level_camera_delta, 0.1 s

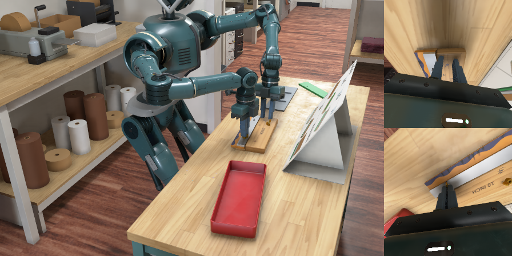R 170 712 1328, 1 100 0, 63 -1 78, 2. L 274 721 1484, -8 98 -20, 81 -5 -58, 22. Base. Camera 760, -1 46 89, 100 3 0

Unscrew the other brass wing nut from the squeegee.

R500500499499448500498 L500505501500500500500 B500500500
